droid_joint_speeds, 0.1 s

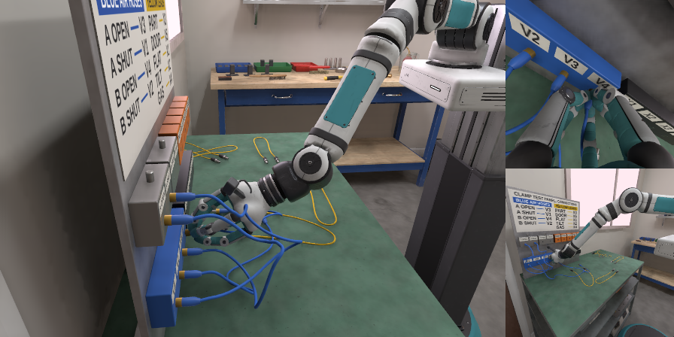R joints -44 76 61 71 -34 61, 747 483 127, 86 10 -49, -4 -96 -27, 7, tips 0 -10 145, 10 -3 147, 6 9 146, -8 11 147, -12 -4 147. Torso joints 850. Base. Camera 639 1000 520, 0 -90 -45, -100 -1 1

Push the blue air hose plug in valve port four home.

[0.01, 0.02, -0.04, 0.01, 0.01, -0.03, 0.83, 0.000, 0.000, 0.000, 0.000, 0.000, 0.000, 0.000, 0.000, 0.000, 0.000, 0.000, 0.000, 0.000, 0.000, 0.000, 0.000, 0.000, 0.000, 0.00]
